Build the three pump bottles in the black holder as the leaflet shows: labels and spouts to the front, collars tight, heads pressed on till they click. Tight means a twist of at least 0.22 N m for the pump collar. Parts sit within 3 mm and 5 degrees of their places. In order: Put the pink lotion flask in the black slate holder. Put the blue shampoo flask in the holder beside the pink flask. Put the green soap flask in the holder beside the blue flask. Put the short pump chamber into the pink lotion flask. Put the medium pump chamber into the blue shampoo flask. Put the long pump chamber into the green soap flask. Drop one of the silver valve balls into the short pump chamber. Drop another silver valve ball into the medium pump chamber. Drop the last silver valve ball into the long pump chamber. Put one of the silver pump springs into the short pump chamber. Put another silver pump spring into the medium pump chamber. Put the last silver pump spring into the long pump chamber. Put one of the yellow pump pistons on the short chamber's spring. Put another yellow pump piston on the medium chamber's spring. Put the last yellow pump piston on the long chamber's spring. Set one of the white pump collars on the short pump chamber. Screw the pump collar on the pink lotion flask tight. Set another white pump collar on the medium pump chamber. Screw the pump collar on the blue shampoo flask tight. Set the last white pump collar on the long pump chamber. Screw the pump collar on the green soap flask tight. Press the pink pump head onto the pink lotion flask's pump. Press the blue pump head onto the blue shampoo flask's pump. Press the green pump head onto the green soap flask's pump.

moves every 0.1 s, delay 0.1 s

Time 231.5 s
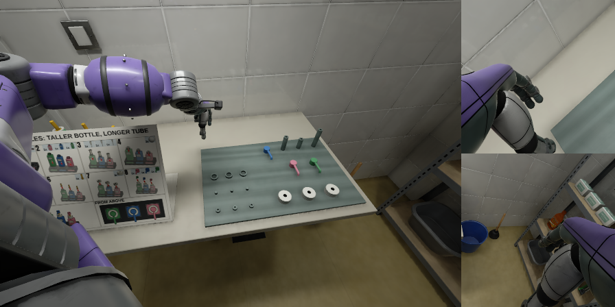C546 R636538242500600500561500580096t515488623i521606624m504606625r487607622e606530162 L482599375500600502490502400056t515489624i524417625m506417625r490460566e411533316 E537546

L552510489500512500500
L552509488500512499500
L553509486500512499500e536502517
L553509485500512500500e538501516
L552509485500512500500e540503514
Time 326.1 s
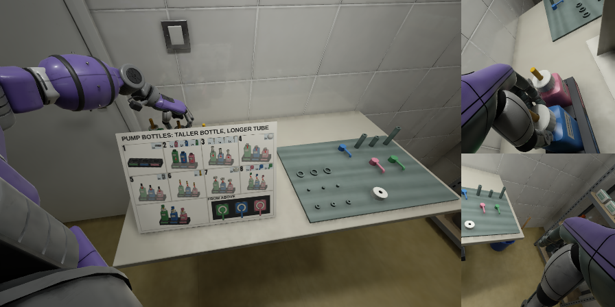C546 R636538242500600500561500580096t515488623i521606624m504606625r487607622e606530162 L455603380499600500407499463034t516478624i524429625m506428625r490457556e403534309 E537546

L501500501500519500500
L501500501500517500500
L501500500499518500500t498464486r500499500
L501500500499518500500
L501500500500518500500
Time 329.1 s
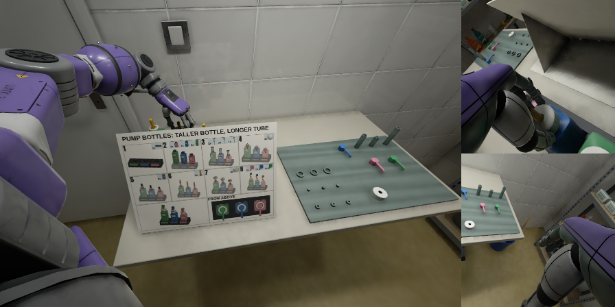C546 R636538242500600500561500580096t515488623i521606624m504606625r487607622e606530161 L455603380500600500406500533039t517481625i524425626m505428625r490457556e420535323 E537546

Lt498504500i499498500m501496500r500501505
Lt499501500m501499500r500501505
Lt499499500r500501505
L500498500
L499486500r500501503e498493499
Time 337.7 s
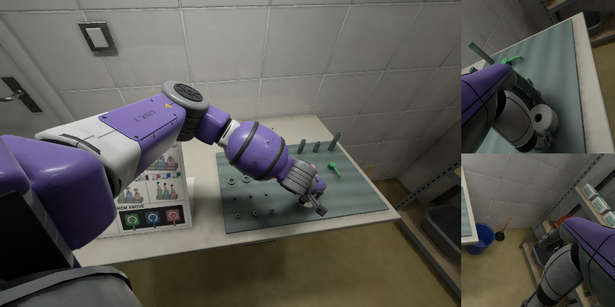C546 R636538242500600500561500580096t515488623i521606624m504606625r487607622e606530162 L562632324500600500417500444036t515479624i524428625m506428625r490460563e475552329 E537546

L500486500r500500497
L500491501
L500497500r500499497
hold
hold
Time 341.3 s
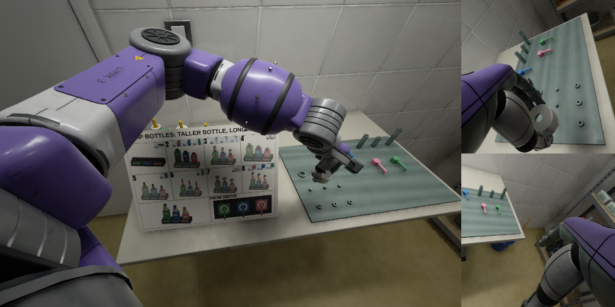C546 R636538242500600500561500580096t515488623i521606624m504606625r487607622e609530162 L562596324500600500417500444035t515479624i524428625m507429625r489457556e473531333 E537546

B473528500
B476524500
B480520500
B484516500
B488512500
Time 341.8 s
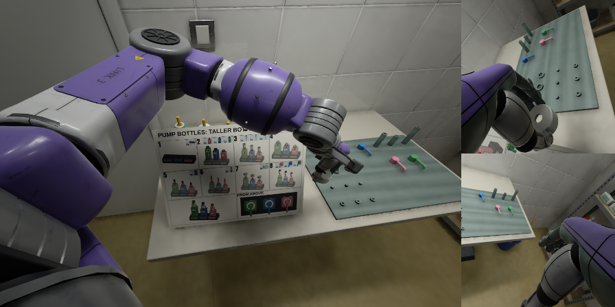C546 R636538242500600500561500580096t515488623i521606624m504606625r487607622e608530162 L562596324500600500417500444035t515479624i524428625m507429625r489457556e472531333 E537546

B492508500
hold
hold
hold
L495486505500496500500
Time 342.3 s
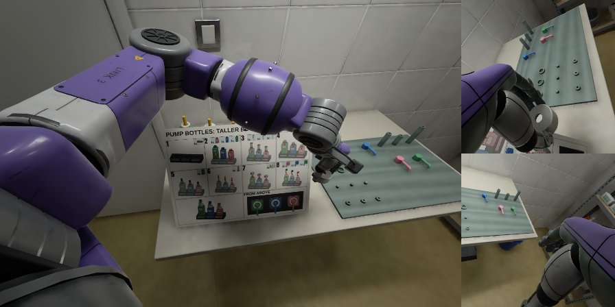C546 R636538242500600500561500580096t515488623i521606624m504606625r487607622e606530161 L562596324500600500417500444035t515479624i524428625m507429625r489457556e470531333 E537546

L487470510500492500500
L481462514500488500500
L478460518500484500500e483476499
L476458519500483501500
L475459519500483501500
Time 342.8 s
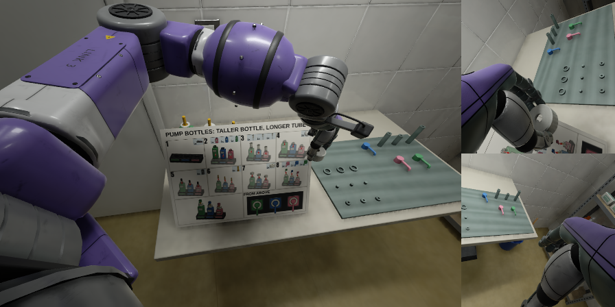C546 R636538243500600500560500580096t515488623i521606624m504606625r487607622e606530161 L555581330501600500429501430035t515479624i524428625m507429625r489457556e464523333 E537546

L474464519500483501500
L474471520500482501500
L473479520500482501500
L473486520500482500500
L473492519500482500500e485496498
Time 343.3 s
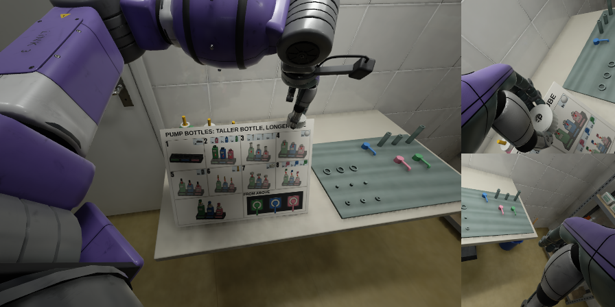C546 R636538243500600500561500580096t515488623i521606624m504606625r487607622e606530161 L539563342500600500458500409035t515479624i524428625m507429625r489457556e454515331 E537546

L472495519500482501500e486494497
L472497518500483501500
L473497518500483500500
L471501518500482501500
L471501517500482501500
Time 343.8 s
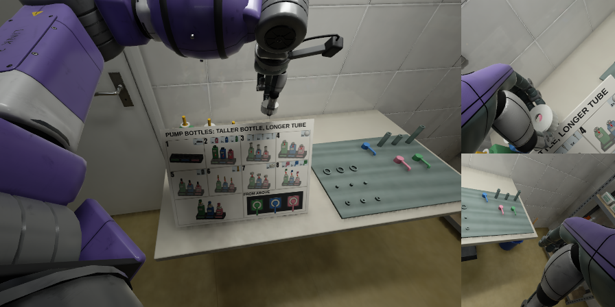C546 R636539243500600500561500580096t515488623i521606624m504606625r487607622e606530162 L524561352500600499491499400035t515479624i524428625m507429625r489457556e446514330 E537546

L471502516500482501500
L472503516500483500500
L471505516500483500500e487501497
L470507516500482501500
L470508516500482501500
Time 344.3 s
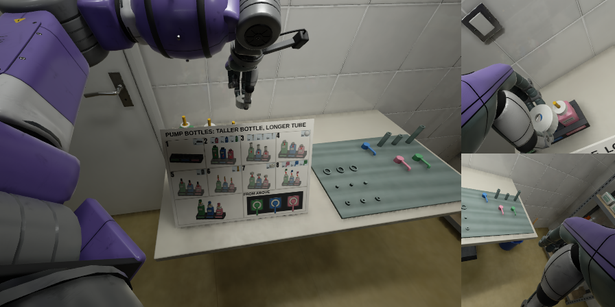C546 R636538243500600500560500580096t515488623i521606624m504606625r487607622e606530161 L507563361500600499524499403035t515479624i524428625m507429625r489457556e439516329 E537546

L471509515500482500500t500485497
L471509514500483500500
L470510514500483501500
L470511514500483501500
L470511513500482500500
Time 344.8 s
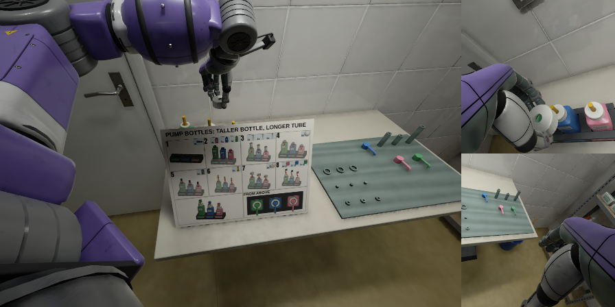C546 R636539243500600500561500580096t515488623i521606624m504606625r487607622e606530162 L491568369500600499555499417035t515479624i524428625m507429625r489457556e433520328 E537546

L470511513500482500500e491503497
L471511512500483501500
L470511512500483500500
L469511512500482500500
L469510511500483500500
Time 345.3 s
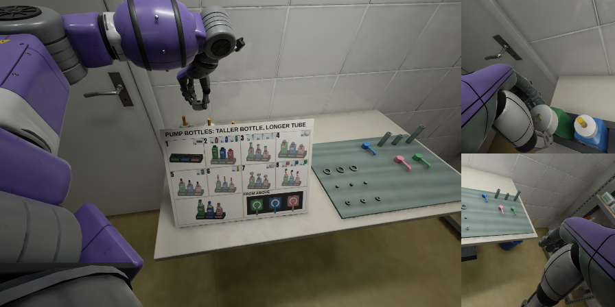C546 R636538242500600500560500580096t515488623i521606624m504606625r487607622e606530162 L474574376501600499580498440035t515479624i524428625m507429625r489457556e428522326 E537546

L471510510500484501500
L475509509500486501500
L481507507500489500500t502485497i499508499m499507498
L489504504501494500500
L497501501
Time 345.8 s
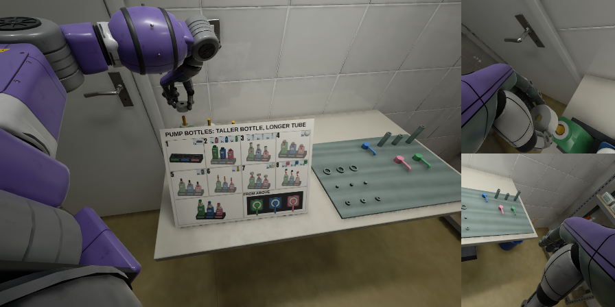C546 R636538242500600500561500580096t515488623i521606624m504606625r487607622e606530161 L461579381501600498593499463035t515479624i524428626m506429625r489457556e425525325 E537546

hold
L501499500500500500500
hold
L500500500
hold
Le499508500
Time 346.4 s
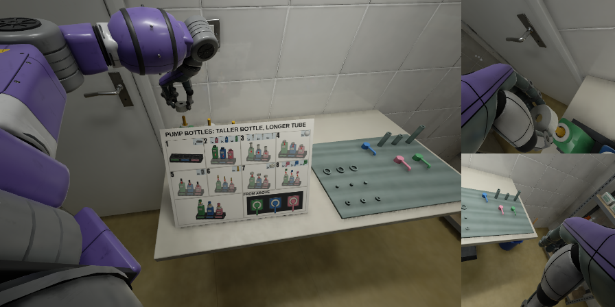C546 R636538242500600500561500580096t515488623i521606624m504606625r487607622e606530162 L460578381501600499593499463035t515479624i524428626m506429625r489457556e425525325 E537546

Le500512501
Le499513500
Le500512500
Le500512500
Le502511501
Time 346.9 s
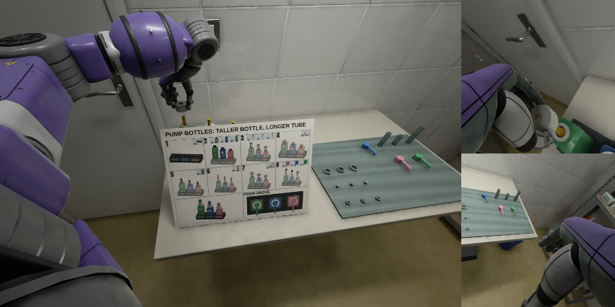C546 R636538243500600500560500580096t515488623i521606624m504606625r487607622e606530162 L460578381501600499593499463035t515479624i524428626m506429625r489457556e425531325 E537546

hold
hold
hold
hold
L499511500
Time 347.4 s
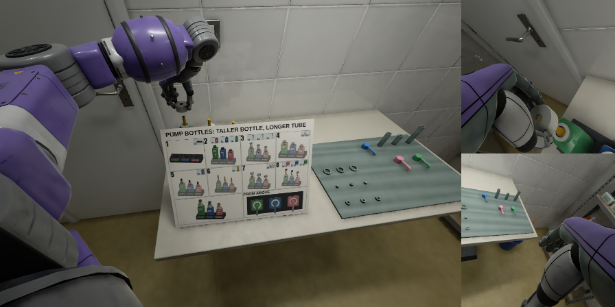C546 R636539243500600500561500580096t515488623i521606624m504606625r487607622e606530162 L461579381501600499593499463035t515479624i524428626m506429625r489457556e425534325 E537546

L499521499501500501500
L499521499
L500516500
L500522500
L500529500
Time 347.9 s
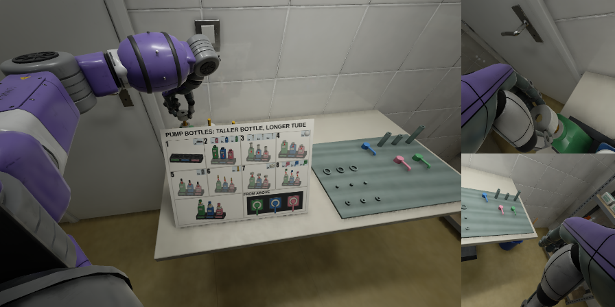C546 R636538243500600500561500580096t515488623i521606624m504606625r487607622e606530161 L460587381500600500593500463035t515479624i524428626m506429625r489457556e425536325 E537546

L500524500
L500514500
hold
L500502500
hold
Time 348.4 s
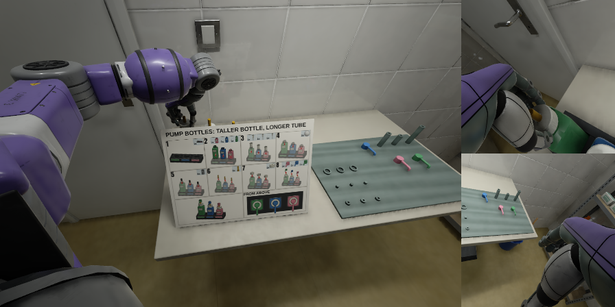C546 R636538243500600500561500580096t515488623i521606624m504606625r487607622e606530162 L460596381500600500593500463035t515479624i524428626m506429625r489457556e426540325 E537546

hold
L500501500
L500500500500502499500t501484497i499510498
L500500501500511499500
L501500501500523500500
L500501500500536500500
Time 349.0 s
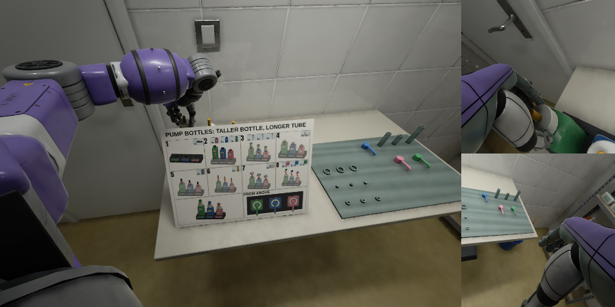C546 R636539243500600500561500580096t515488623i521606624m504606625r487607622e606530161 L460596381500600500588500453035t515479624i524428626m506429625r489457556e424539324 E537546

L500501499500547500500
L500501499499551500500
L500501500499551499500
L500501500500552499500
L500501499500550499500
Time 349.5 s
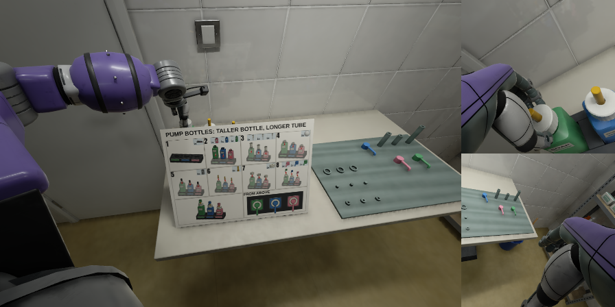C546 R636539243500600500560500580096t515488623i521606624m504606625r487607622e606530162 L460596381499600499518500402035t515479624i524428626m505429625r489457556e407535313 E537546

L500501499500546499500
L499501500500541499500
L499502500499538499500
L500502500499537500500
L500501501500536500500
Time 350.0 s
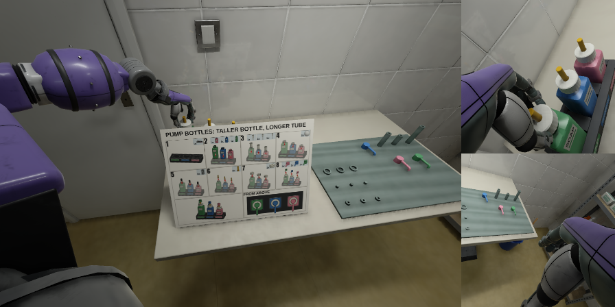C546 R636539243500600500561500580096t515488623i521606624m504606625r487607622e606530162 L460596381499600500441499420035t515479624i524428626m505429625r489457556e400532306 E537546

L500502501499538500500
L500501500499541499500
L501501500499544499500
L501501500499547500500e532508528
L501501500499548500500t500489498i499507499m501504499
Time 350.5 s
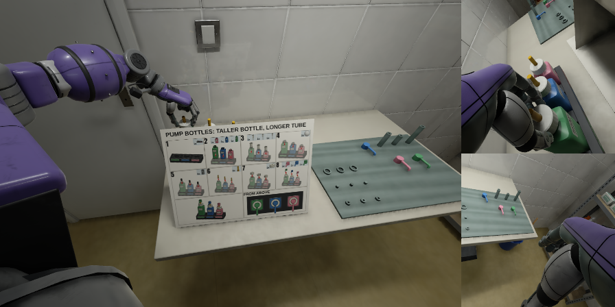C546 R636538243500600500561500580096t515488623i521606624m504606625r487607622e606530162 L460596381500600500403500474035t515479624i524428626m505429625r489457556e406535312 E537546

L501501500500541500500t500497500i500502500m500501500
L501501499499526500500t500501500i500499500m500499500
L501501499499503500500t500501500i500498500m499498500
L500501500499481501500t500501500i500498500m500498500
L499500500500463501500t500502500i500497500m500497500
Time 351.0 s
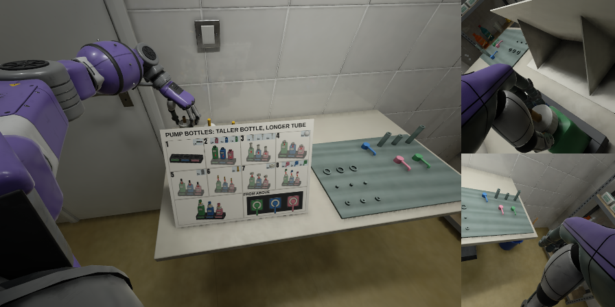C546 R636539243500600500560500580096t515488623i521606624m504606625r487607622e606530161 L460597381500600500403500524039t515482625i524427626m505428625r489457556e420538322 E537546

L500499500500453500500t500504500i500495500m500496500r500501502
L500499499500453499500m500496500r500501505
L500500499500455500500t500501500i500498500r501503506
L500500500500458500500r501502506
L501499500501461499500m501499501r500501505
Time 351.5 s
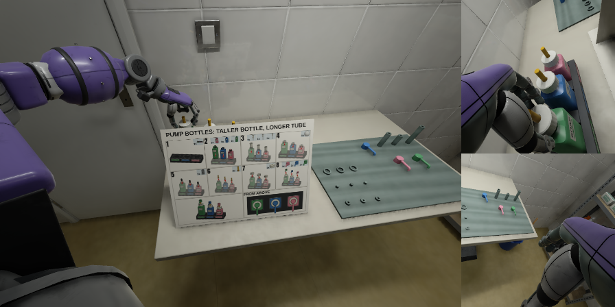C546 R636539243500600500561500580096t515488623i521606624m504606625r487607622e606530162 L460597381498600499412498452047t515485625i524422626m505423625r490459561e403534310 E537546

L501499500501463499500
L501500500500463499500m501500500
L500500501500462500500r500500501
L500500501500460500500
L500500501501455500500
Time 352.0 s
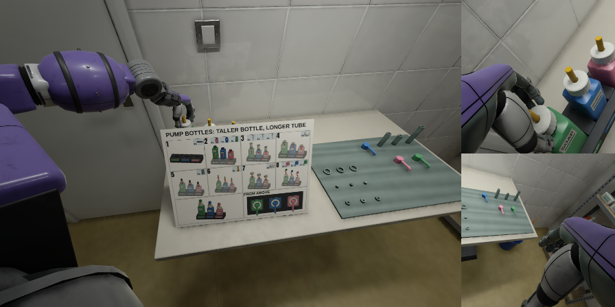C546 R636539243500600500561500580096t515488623i521606624m504606625r487607622e606530162 L460597381500600499472499404047t515485625i524422626m507422625r490460566e400532306 E537546

L500500501501449500500
L500500501500447500500e527508526
L500500501500447501500
L500498502500447501500
L500500500499451501500t500496500i500505500m500504500
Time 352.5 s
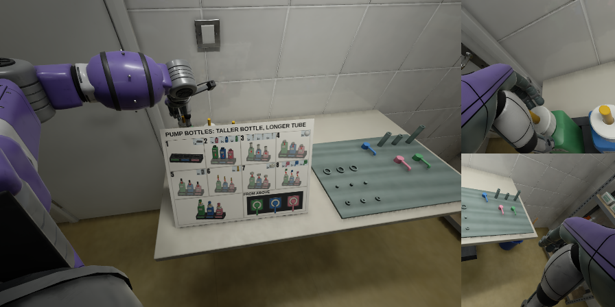C546 R636538242500600500561500580096t515488623i521606624m504606625r487607622e606530162 L460596382501600501554500416047t515485625i524422626m507422625r490460566e412536317 E537546

L500501499499461501500t500494500i500506500m500505500
L501501499499476501500i500506500m500505500
L500500499499499501500t500495500i500504500m500505500
L500500499499521501500t501496499i500503499m499502499
L499501500499538500500t501490498i499505499m499505499r500499498
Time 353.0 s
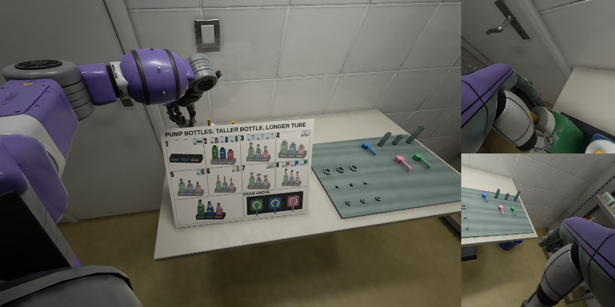C546 R636538243500600500560500580096t515488623i521606624m504606625r487607622e606530161 L460596382500600500587500450037t515480625i524429626m507427626r490460566e423539324 E537546

L499501500500547500500t500485496i499507498m500507497r500500497
L499500499500552500500
L500500499500552500500t499485497i499508499m500509498r500500497
L500500500500552499500i499508498r500500497
L500500500499550499500
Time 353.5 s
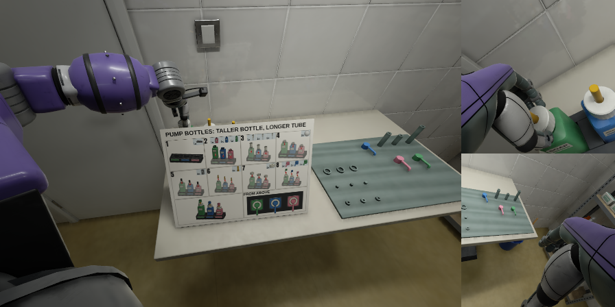C546 R636538242500600500560500580096t515488623i521606624m504606625r487607622e606530162 L460597381499600500514500401034t516478624i524430625m506428625r490460562e406535313 E537546

L499501500500545499500t498484497m500508498r500499497
L498500501500541499500
L498500501500537499500
L499501501500536499500i499506499m500507498r500499497
L499501501500535499500
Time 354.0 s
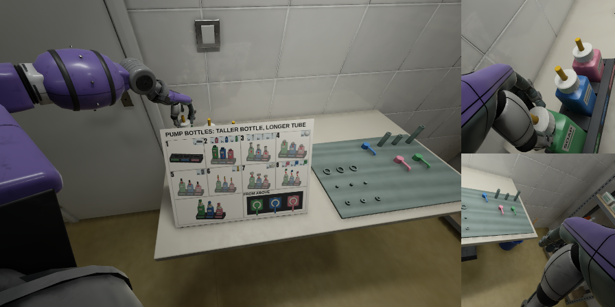C546 R636538242500600500561500580096t515488623i521606624m504606625r487607622e606530162 L460597381499600500444499417034t515479624i524431625m506428625r490459559e400532306 E537546

L500501501500538500500t499485497r500499498
L500501502500541500500t498486497i500506499m500507498r500499499
L500501502499545499500t498487497e524508523
L500501501499548499500i500505499
L501501501500548500500t499491499i499503500m500504499
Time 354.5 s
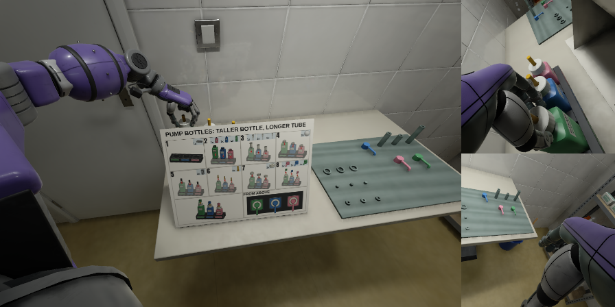C546 R636538242500600500561500580096t515488623i521606624m504606625r487607622e606530162 L460596382499600500401499485034t515479624i524431625m506428625r490457556e407535313 E537546

L501501500500539500500t500498500i500501500m500501500
L501501500499528500500t500501500i500499500m500499500
L501501500499514500500t500501500i500498500m500498500
Lt500501500i500498500m500498500
Lt500502500i500497500m500497500
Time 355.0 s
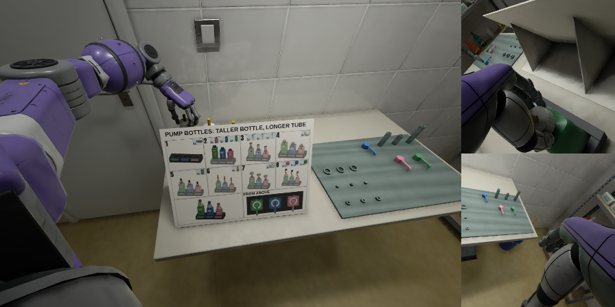C546 R636538242500600500561500580096t515488623i521606624m504606625r487607622e606530162 L460597381500600500407500536038t516481625i524429625m506426625r490457556e423539324 E537546

Lt500504500i500494500m500496500r500501503
Lm500497500r500501505
Lt499501500r500501505
Lr500501506
L500500500500494500500r500501505
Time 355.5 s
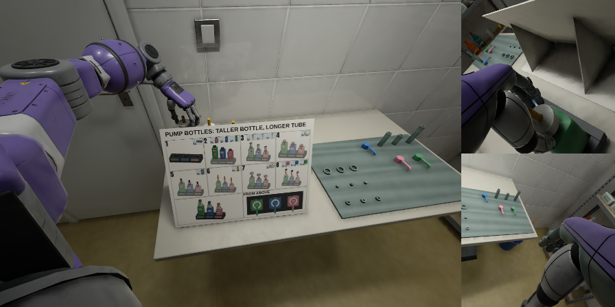C546 R636538242500600500560500580096t515488623i521606624m504606625r487607622e606530162 L460597381500600500407500536047t515484625i524423626m506422625r490458561e423539324 E537546

L500500500500484500500r500501504
L499500500500471500500
L499500500500458500500
L500500500500453500500
L500499499501454499500
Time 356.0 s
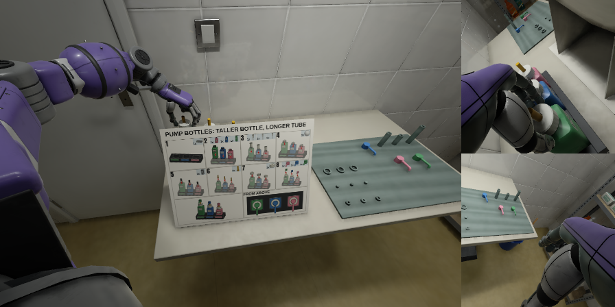C546 R636538242500600500560500580096t515488623i521606624m504606625r487607622e606530162 L460597382499600499401498486047t515484625i524423626m506422625r490460566e411536317 E537546

L500499499501456499500
L501499500501460499500
L501500500500463499500
L501500500500464499500
L501500500500463500500
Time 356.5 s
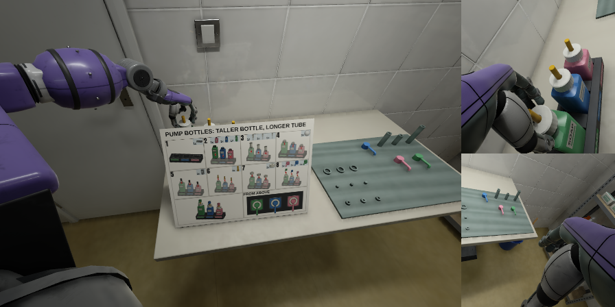C546 R636538242500600500561500580096t515488623i521606624m504606625r487607622e606530162 L460597381499600499433499426047t515484625i524423626m506422625r490460566e400532306 E537546

L501500500500462500500
L500500501501459500500
L500499501501453500500
L500499501500449500500e522506523
L500500501500448501500
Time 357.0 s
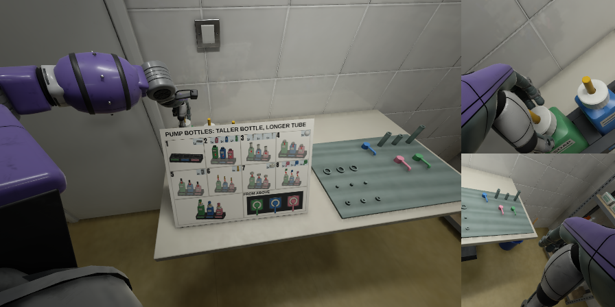C546 R636538242500600500561500580096t515488623i521606624m504606625r487607622e606530162 L460597381501600500504500400047t515484625i524423626m506422625r490460566e403534309 E537546

L500499501500448501500
L500502499499447501500
L500501499499453501500t500494500i500505500m500505500
L500500500499464501500
Lt500494500i500506500m500505500
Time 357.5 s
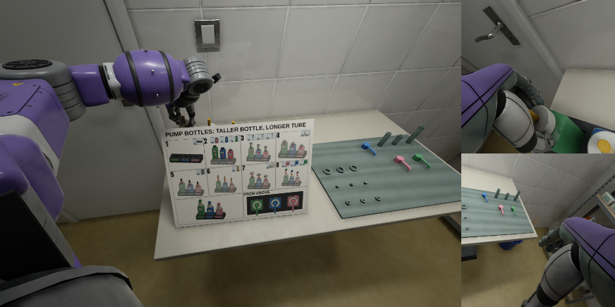C546 R636538242500600500561500580096t515488623i521606624m504606625r487607622e606530161 L460597382501600501586499450041t515481625i524425626m506425625r490460566e420538323 E537546

L500500499499506501500t500498500i500501500m500501500
L500501499500527501500t501492498i499503499m500504498r500500499
L499501500500542500500t501486497i499506499m500506498r500500497
L499500500499549500500m500507498
L500500499500552500500t500485497i499507499m500507498r500500497
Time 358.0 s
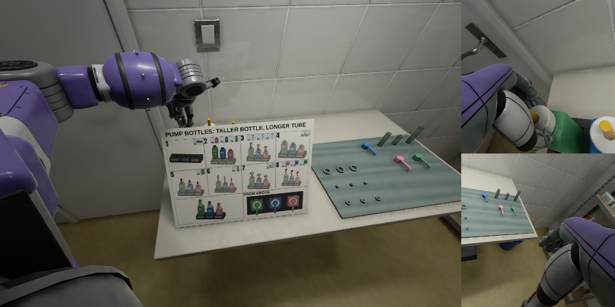C546 R636538243500600500561500580096t515488623i521606624m504606625r487607622e606530162 L460597382500600500570500428036t516479624i524428625m506427625r490459564e416538320 E537546

L500501499500553500500r500500497
L499501499500553499500t499484496i499508498m500508498
L499500500500549499500r500499497
L499500501500544499500
L499501501500539499500
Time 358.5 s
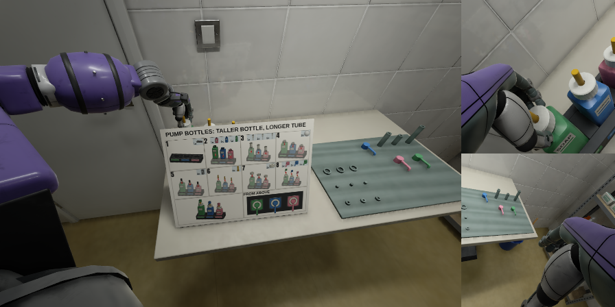C546 R636538243500600500560500580096t515488623i521606624m504606625r487607622e606530162 L460597381499600499481499402035t516478624i524429625m506427625r490459560e401533308 E537546

L499501501500538499500r500499497
L499500501500536500500
L499501501500536500500
L499501501500538499500
L500501501500540499500
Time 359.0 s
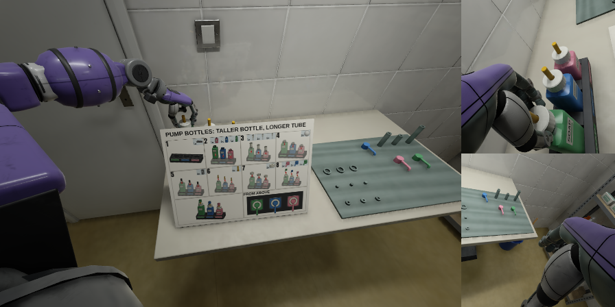C546 R636538243500600500561500580096t515488623i521606624m504606625r487607622e606530162 L460597381499600500422499438035t515478624i524429625m506427625r490458556e401533308 E537546

L500501501500543499500e525508525
L501501501499547500500
L501500502500547500500t499491498i500504499m500504499
L501501500500538500500t500499500i500501500m500501500
L501501500499520500500t500501500i500499500m500499500
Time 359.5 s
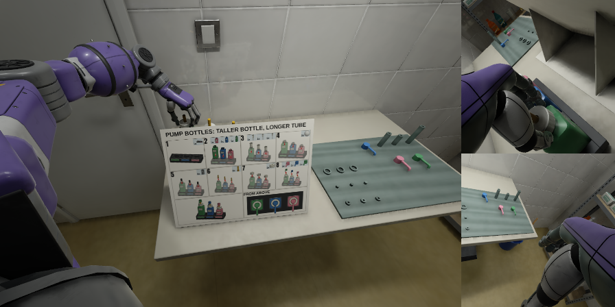C546 R636538243500600500561500580096t515488623i521606624m504606625r487607622e606530161 L460597382500600501402500521036t515479624i524429625m506427625r490458556e416537320 E537546

L501501500499496500500t500501500i500498500m500498500
L501501500500475500500t499501500i500497500m500497500
L499500500500460500500t500502500i500497500m500497500
L499499500500453500500t500503500i500497500
L500499500500455500500
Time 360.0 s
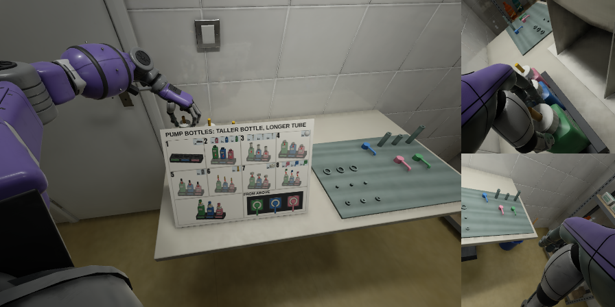C546 R636538243500600500560500580096t515488623i521606624m504606625r487607622e606530161 L460598382499600500400499497042t515482624i524426625m506424625r490458556e412537317 E537546

L501500500500457500500i500498500r500501503
L501500500501461499500r500501505
L501499499501463499500r500501505
L500499499500464499500r500501505
L500500500500463500500r500501504
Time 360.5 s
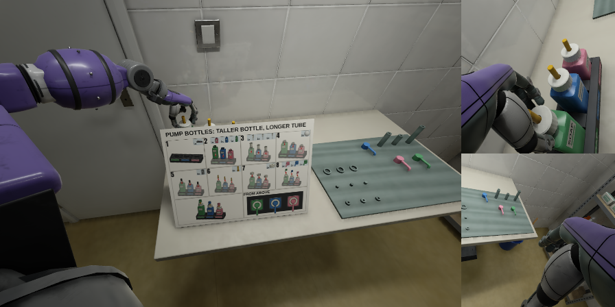C546 R636538243500600500561500580096t515488623i521606624m504606625r487607622e606530162 L460598381499600499431499427046t515484624i524423625m506423625r490459560e401532307 E537546

L501500501500462500500
L501500501501460500500r500500502
L500500501501454500500r500500502
L500500501501449500500e521508522
L500500501500448500500
